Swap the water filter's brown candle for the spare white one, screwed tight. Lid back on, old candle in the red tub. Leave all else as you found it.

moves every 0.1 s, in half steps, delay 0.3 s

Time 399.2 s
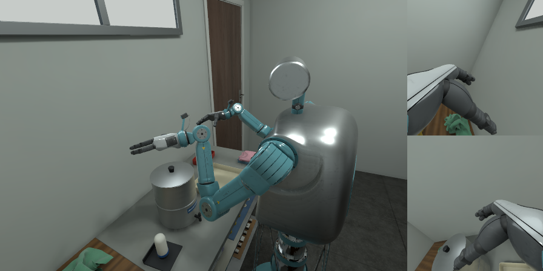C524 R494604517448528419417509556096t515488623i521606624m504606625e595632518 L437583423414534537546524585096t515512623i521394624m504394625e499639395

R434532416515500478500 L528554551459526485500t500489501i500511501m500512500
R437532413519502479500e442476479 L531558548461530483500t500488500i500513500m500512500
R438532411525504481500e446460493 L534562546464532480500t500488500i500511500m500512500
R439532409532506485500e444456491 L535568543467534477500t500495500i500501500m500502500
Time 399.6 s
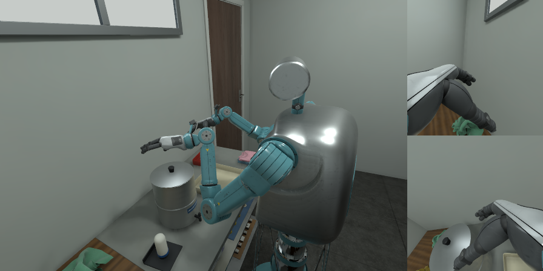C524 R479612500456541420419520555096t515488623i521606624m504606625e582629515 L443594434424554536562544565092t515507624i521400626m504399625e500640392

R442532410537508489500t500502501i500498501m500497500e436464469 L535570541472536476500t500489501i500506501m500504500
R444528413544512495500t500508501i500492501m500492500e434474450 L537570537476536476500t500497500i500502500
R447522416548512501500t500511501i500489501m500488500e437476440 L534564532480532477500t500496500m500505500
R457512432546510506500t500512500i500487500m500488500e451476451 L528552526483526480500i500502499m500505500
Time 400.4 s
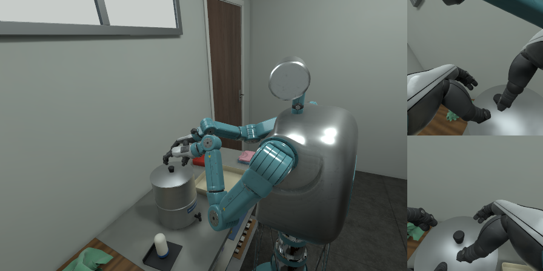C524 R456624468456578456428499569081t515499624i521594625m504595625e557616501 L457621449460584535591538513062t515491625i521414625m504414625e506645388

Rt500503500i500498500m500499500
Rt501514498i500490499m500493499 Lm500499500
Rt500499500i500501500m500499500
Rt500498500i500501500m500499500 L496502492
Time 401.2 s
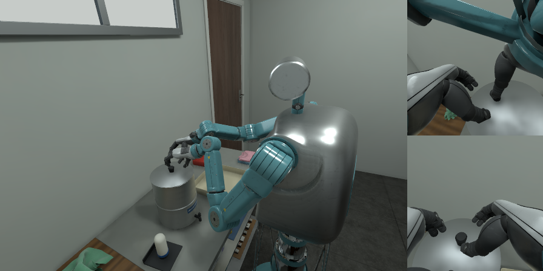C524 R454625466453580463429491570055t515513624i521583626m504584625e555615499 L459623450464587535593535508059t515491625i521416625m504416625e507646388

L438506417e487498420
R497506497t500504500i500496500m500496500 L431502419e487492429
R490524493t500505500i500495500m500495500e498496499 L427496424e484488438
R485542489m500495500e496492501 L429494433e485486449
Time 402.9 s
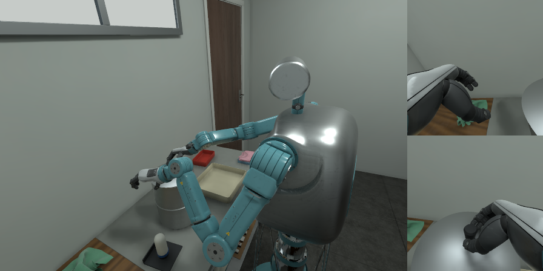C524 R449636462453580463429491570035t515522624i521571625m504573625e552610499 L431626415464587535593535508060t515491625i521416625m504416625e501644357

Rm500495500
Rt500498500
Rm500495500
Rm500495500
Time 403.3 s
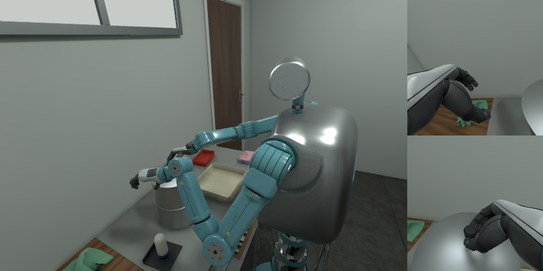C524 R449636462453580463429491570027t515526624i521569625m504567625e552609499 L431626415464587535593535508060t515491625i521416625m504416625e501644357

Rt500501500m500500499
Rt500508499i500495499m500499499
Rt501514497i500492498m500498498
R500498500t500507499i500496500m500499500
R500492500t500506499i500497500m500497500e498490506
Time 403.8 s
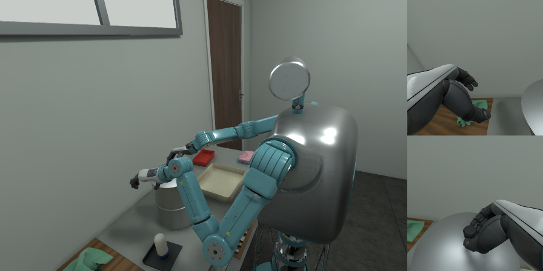C524 R449636462453580463429491570027t515524624i521570625m504562625e552609499 L431626415464587535593535508060t515491625i521416625m504416625e501644357

R500484500i500496499e497480510
R502474501t501508499i500494499m500496499e494468513
R502466501t502509498i500493498m500495498e493458515
R501454503t502510498e491452514
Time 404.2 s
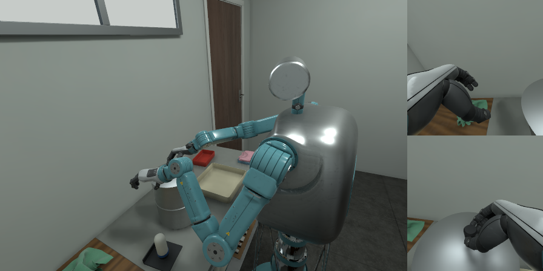C524 R449635462453580463429491570023t515527624i521568625m504563625e552608500 L431626415464587535593535508060t515491625i521416625m504416625e501644357

R499448502t502511497e491446514
R500448500i499494499e493448510
R500458500t502511498e496462507
R500476500t502510498
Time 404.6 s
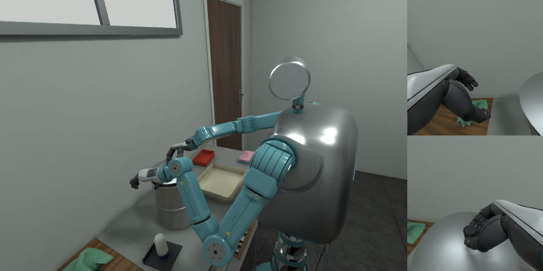C524 R449630462453580463429491570022t515527624i521567625m504561625e551600502 L431625415464587535593535508060t515491625i521416625m504416625e501644357

hold
R500498500
hold
hold
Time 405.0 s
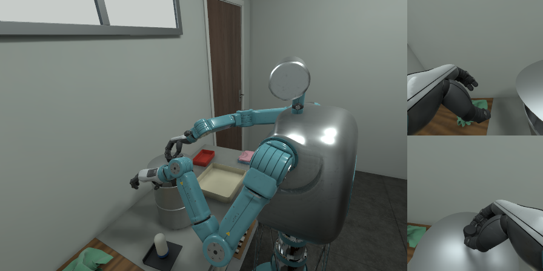C524 R449620462453580463429491570022t515527624i521568625m504561625e549593504 L431626415464587535593535508060t515491625i521416625m504416625e501644357

R510498514500498500500
R525498535500494500500
R541498561500488500500
R553500578500484500500e563502579
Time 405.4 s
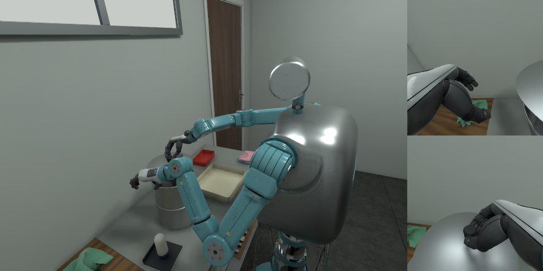C524 R449620462453580463429491570022t515527624i521568625m504561625e549592504 L431626415464587535593535508060t515491625i521416625m504416625e501644357

R559500586500482500500e573500580
R561500586500482500500e581494576
R561498586498482499500
R561498586498482499500
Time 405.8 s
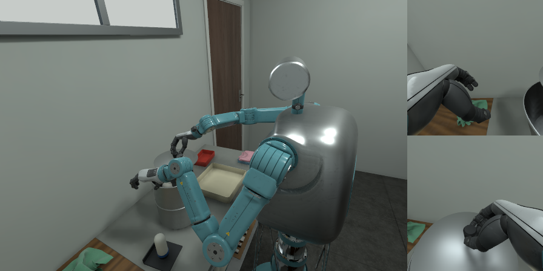C524 R455620471455580460425491566022t516527624i521568625m504561625e558594516 L431626415464587535593535508060t515491625i521416625m504416625e501644357

R558498588500480500500t500510498m501497499 L514498517
R558500588500480500500 L533498542
R560498588500482500500 L551496564
R560498588500482500500e573490527 L560494576
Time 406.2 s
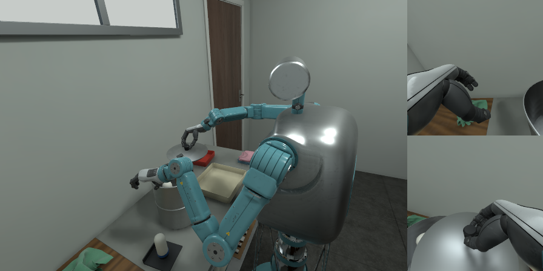C524 R470620491461580454417491554022t516527624i521568625m504561625e576593530 L431626415464587535593535508060t515491625i521416625m504416625e501644357

R561498586500482500500e565492521 L565494579
R559498586500482500500e554498515 L565494579
R556500581498482499500 L564494577
R552500575500484500500 L559494573500500500500
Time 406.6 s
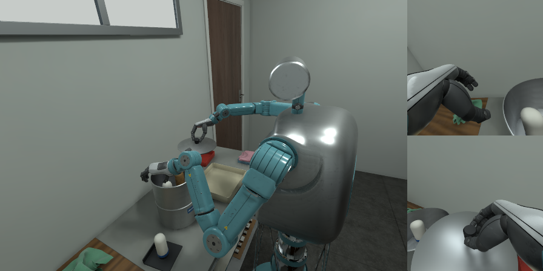C524 R483620510468580449410491542022t515527625i521567625m504561625e592591538 L440625427464587535593535508060t515491625i521416625m504416625e502645367

R543500562501486498500 L550496562
R533498548501490498500 L537496548e506496540
R519498527500494500500 L523498528
hold
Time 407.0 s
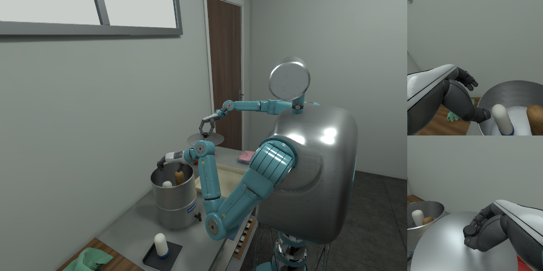C524 R495620527474580446405491531022t515527625i521567625m504561625e602592540 L453624444464587535593536509060t515491625i521416625m504416625e504646382

R502500501
hold
L500500500
L499504504498504499500t500499500i500501500
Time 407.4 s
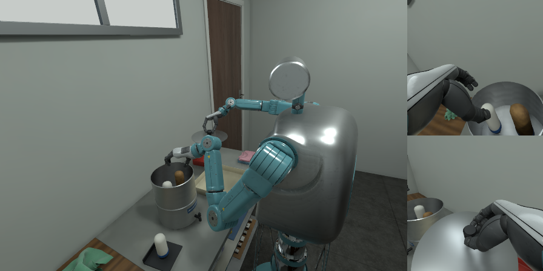C524 R500620534477580444404491526022t515527625i521567625m504561625e604593540 L459623450464587534593536509060t515491625i521416625m504416625e505645387

R500498500 L495514517489512494500m500501500
L490522530481522488500
L490526539479526487500
L490528539479526487500e466476508
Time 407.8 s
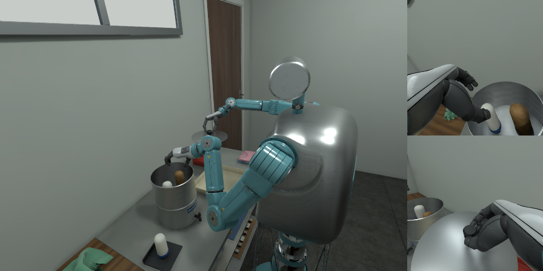C524 R500620534477580444404491526022t515527625i521567625m504561625e604593540 L459623450464587535593535508060t515491625i521416625m504416625e505645387

L490526539479526487500e455468503
L490526537477526486500e453462504
Rt502510497 L490528537477526486500e460464508
L490530539479526487500e468468515
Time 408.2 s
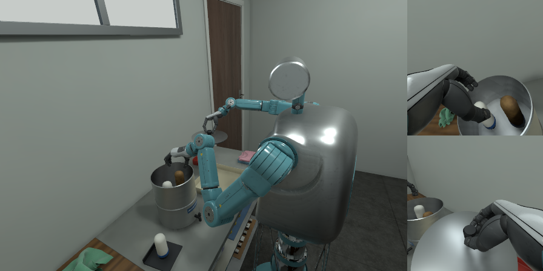C524 R500620534477580445404491526022t515527625i521567625m504561625e604593540 L457629458477594526595527487058t515490625i521417625m504417625e501642390

L490532539479526487500e472468516
L490536537481524488500e474468515
L493544529484520491500e486480510
L495552522490514493500e498496506
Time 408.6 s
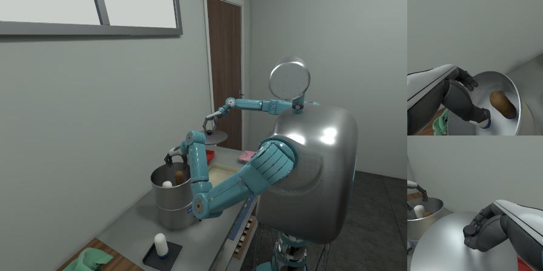C524 R500620534477580445404491526022t515527624i521567625m504561625e604593540 L456635465491599512593513465058t515490625i521417625m504417625e492634392

L498554512495508496500
L499554504t500496500i500504500m500504500
L500548500t500495500i500505500m500505500
L501538498i500505500m500505500
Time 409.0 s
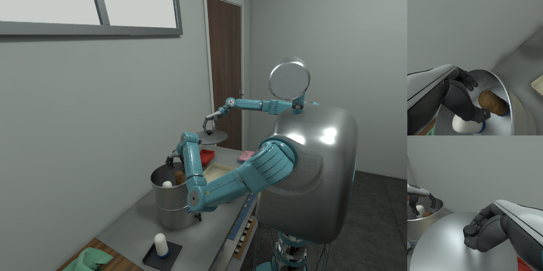C524 R500620534477580445404491526022t515527624i521567625m504561625e604593540 L454643471499600501588502452058t515490625i521417625m504417625e489630395

L501520498t500496500i500505500m500505500
L500508500t500496500i500505500m500505500
L500500500t500496500i500505500m500505500
Lt500501500i500499500m500505500
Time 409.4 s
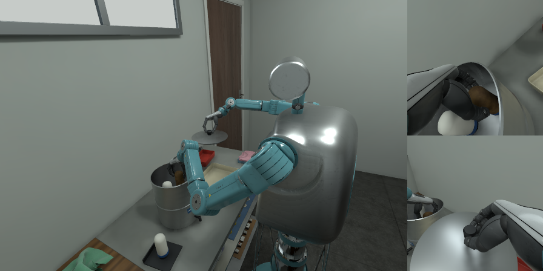C524 R500620534477580445404491526022t515527624i521567625m504561625e604593540 L454654472500600500587500450051t515487625i521420625m504420625e491633393

Lt500494499i500504499m500502499
L500500500500484500500t501484497i500510498m500504498
L502500501500464500500t502474494i499517496m500507497e500490521
L500498500500438500500t502474494i499517497m500508498
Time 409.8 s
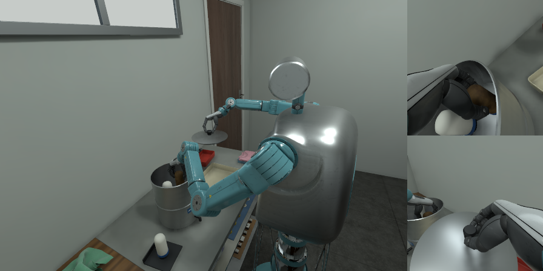C524 R500620534477580445404491526022t515527624i521567625m504561625e604593540 L454656472500600500587500450045t515485625i521424625m504425626e491633393

L498498499500414500500t505474494i499518496m500510498e519482565
L499498497500400500500t508474494m500510498
L501500498498398499500t508476495i498515497m500509498e523458585
L503500499498412499500t502489498i499507499m500503499e509448572
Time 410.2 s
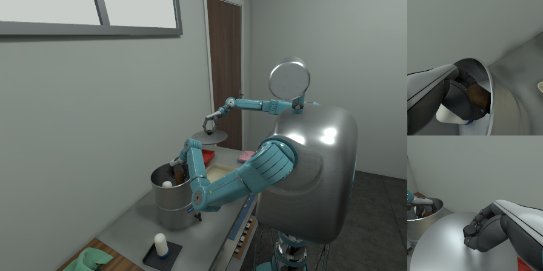C524 R500620534477580445404491526022t515527624i521567625m504561625e604593540 L454656472500600500598500481041t510482624i522426625m504425625e492632397

L499498502499432502500t496500500i501500500m500499500
L500498500500460500500t496501500i500499500m501498500e525480541
L503500499500484500500t498499500i500501500m501500500
L503500499500520500500t500499500i499500500m500499500e492512481
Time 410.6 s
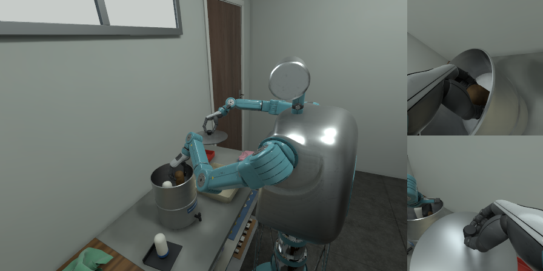C524 R500620534477580445404491526022t515527624i521567625m504561625e604593540 L454656472500600500589500546042t514483624i522426625m504426625e496624413

L500500500500556500500t500501500i500499500m500498500
L500500500500586500500t501507500i500493500m500491500e460536420
L500502500500602500500t503508500i499491500
L501502498500612500500t503505500i499494500m500495500
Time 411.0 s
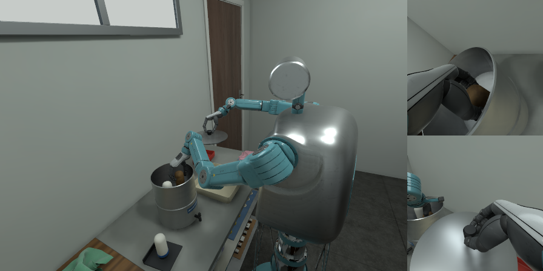C524 R500620534477580444404491526022t515527624i521567625m504561625e604593540 L454655472500600500588500547045t511484624i522424625m504424625e499623417

L501500498501614498500t503501500
L500498500501614498500
L500498500503614499500t501498500i500501500m500501500
L500498500503604499500t501494500i500505500m500505500
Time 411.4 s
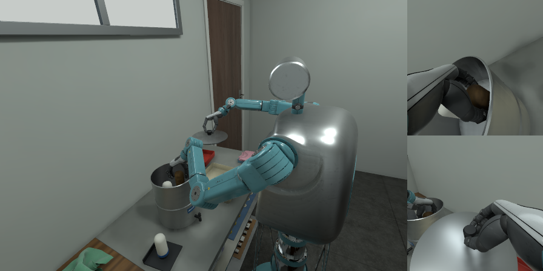C524 R500620534477580444404491526022t515527624i521567625m504561625e604593540 L454656472499600499597500474059t513491624i521416625m504416625e491629399

L498496499503588499500
L497496501503558499500i500505500m500505500
Lt500496500i500505500m500505500
L498498499503482499500t500496500i500505500m500505500
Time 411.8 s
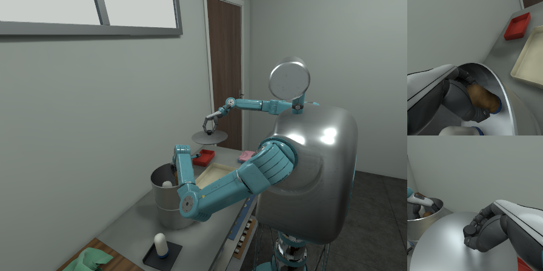C524 R500620534477580445404491526022t515527624i521567625m504561625e604593540 L454656472499600499551500414053t515487624i521419625m504419625e483628384

L500498500500446500500t500501500i500505500m500505500
L500500500500418500500t500499500i500501500m500501500
L500502500500398500500t501489499i499507499m500503499
L500500500500388500500t502479496i499513497m500506498
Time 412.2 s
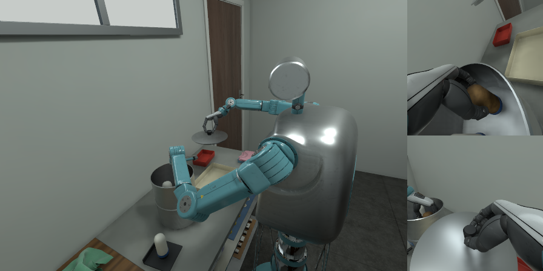C524 R500620534477580445404491526022t515527624i521567625m504561625e604593540 L454656472500600500545500411045t515484624i522424626m504424625e481626382

L500500500500386500500t502474494i499518496m500508498
L500500500497386501500m500508498
L500498500497386501500m500509498
L500500500497396501500t501489498i499507499m500504499e530458591
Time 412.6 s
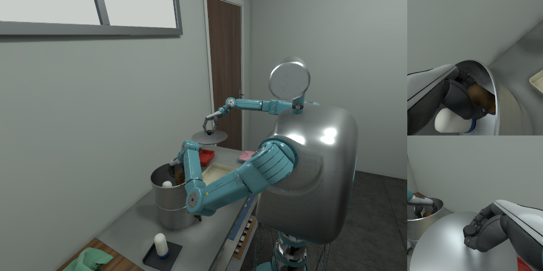C524 R500620534477580445404491526022t515527624i521567625m504561625e604593540 L454656472501600501593500464042t515482624i521425625m504426625e488630392

L500498500499410502500t500501500i500499500m500499500
L501498498499440502500m500498500e529470560
L503500499498474499500t501499500i500501500m501500500
L500500500498516499500t501499500i499500500m501500500e490506486
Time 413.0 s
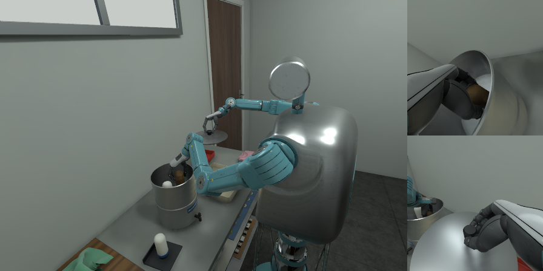C524 R500620534477580445404491526022t515527624i521567625m504561625e604593540 L454656472500600500595500532041t514482624i522425625m503426625e496626411

L500498500500554500500t501501500i500499500m500499500e459518443
L501500498500586500500t501507500i500492500m500492500
L501500498500604500500t500508500m500491500e452528401
L503502499500612500500i500495500m500493500
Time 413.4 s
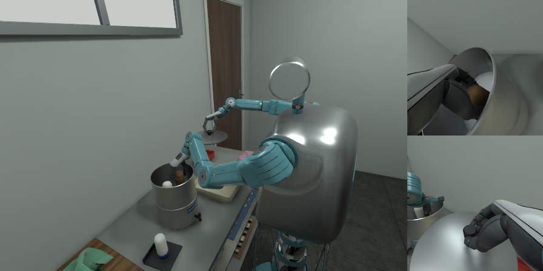C524 R500620534477580444404491526022t515527624i521567625m504561625e604593540 L454655472500600500588500547045t515484624i521424626m504424625e498622417

L502502501501614498500t500502500m500498500
L500500500501616498500t500499500
L501498498501614498500t500497500m500501500
L501498498503604499500t500494500i500505500m500505500
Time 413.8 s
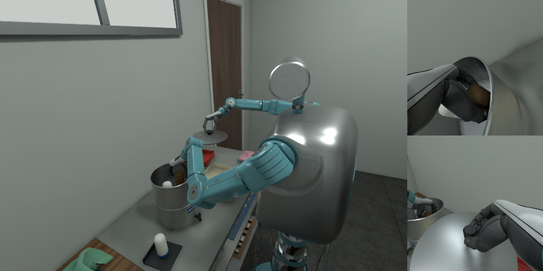C524 R500620534477580444404491526022t515527624i521567625m504561625e604593540 L454656472499600500597501475060t515491624i522416626m504416625e489628398

L498496499503590499500
L497496501503560499500t500495500i500505500m500505500
L497498501503526499500t500496500i500505500m500505500
Lt500496500i500505500m500505500
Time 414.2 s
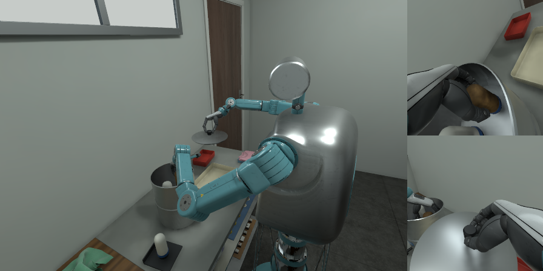C524 R500620534477580445404491526022t515527624i521567625m504561625e604593540 L455656472500600499551499414054t515488624i522419626m504418625e481626383

Lt500501500i500506500m500505500
Li500501500m500505500
L500500500500490500500t500493499i499505499m500502499
L501500498500462500500t501481497i499511498m500504499
L501500498500432500500t502472494i499517496m500507498
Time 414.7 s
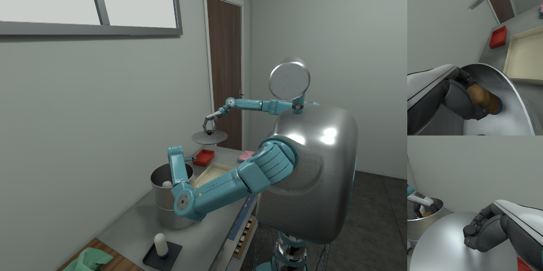C524 R500620534477580445404491526022t515527624i521567625m504561625e604593540 L454655472500600500534500406045t515484625i522424626m504424625e479623381

L500500500499406502500m500508498
L500500500499392502500t502473493i499519495m501510497
L500500500500386500500
L500500500500386500500
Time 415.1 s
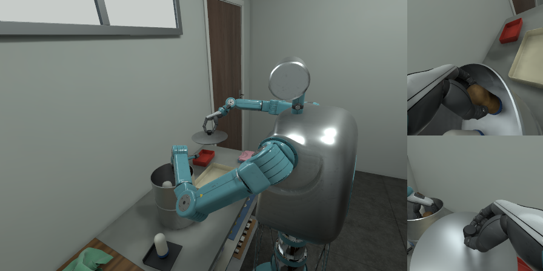C524 R500620534477580445404491526022t515527624i521567625m504561625e604593540 L454655472500600500557500418042t515482624i521425625m504425625e481626382

L500500500498386499500
L500500500498394499500t502482497i499512498m500506499
L502500501497418501500t501496500i500503500m500501500
L502500501499440502500t500501500i500499500m500499500e517466554
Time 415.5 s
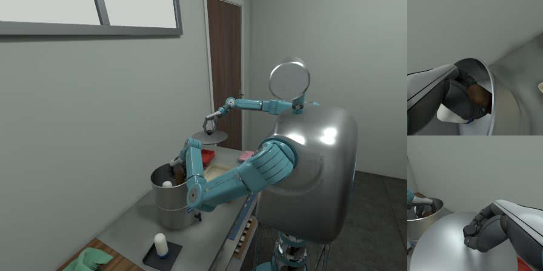C524 R500620534477580445404491526022t515527624i521567625m504561625e604593540 L454655472500600501599500484041t514482624i522426625m504426625e489629398

L500498500500452500500t500501500i500499500m500499500e530478550
L500500500500470500500t500502500i500498500m500498500
L503502499498494499500t501499500i500499500m500499500
L500500500500532500500t501503500i500496500m500496500e479514468
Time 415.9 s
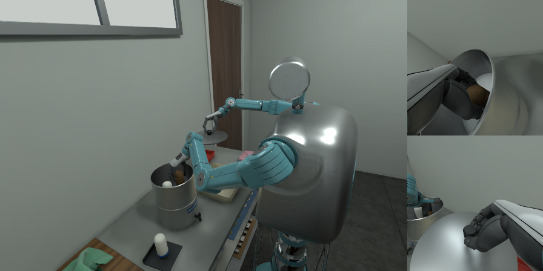C524 R500620534477580445404491526022t515527624i521567625m504561625e604593540 L454655472499600500589500546043t514484624i522425626m504425625e496623414

L500500500500566500500t501506500i499492500m500493500e456524434
L501502498500592500500t501505500i499493500
L501502498501606498500i499497500
L500500500501614498500t500501500e456516400
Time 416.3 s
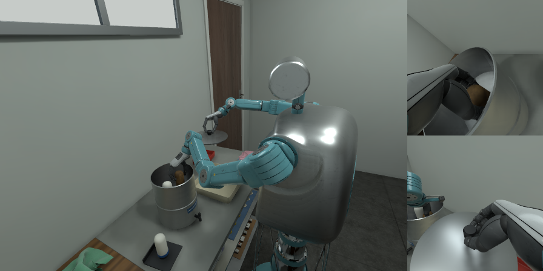C524 R500620534477580444404491526022t515527624i521567625m504561625e604593540 L454655472500600500587500549047t514485624i522422626m504423625e498623416

L500500500500616500500
L501500498500614500500
L500498500501612498500t500497500i500502500m500503500
L500498500503600499500t500495500i500505500m500505500
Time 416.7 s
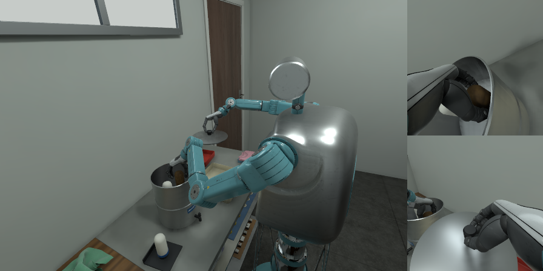C524 R500620534477580444404491526022t515527624i521567625m504561625e604593540 L454655472500600500598500479058t515490624i521416626m504417625e488628397

L498496499503582499500t500495500m500505500
L498496499503548499500t500495500i500505500m500505500
L499498502503512499500t500496500i500505500m500505500
L499500502503470499500t500496500i500506500m500505500
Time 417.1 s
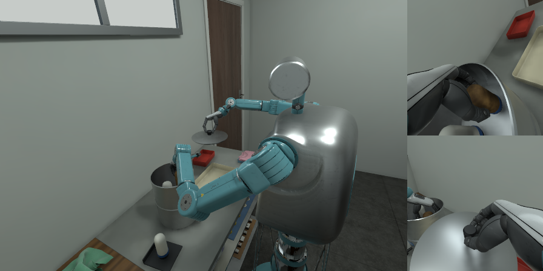C524 R500620534477580445404491526022t515527624i521567625m504561625e604593540 L454656472499600499554500416054t515488624i521418626m504419625e481625383

L500500500500438500500t500501500i500506500m500505500
L500500500500412500500t501499500i500501500m500501500
L502500501500396500500t501489499i500507499m500503499
L502500501500388500500t502478496i499513497m500505498
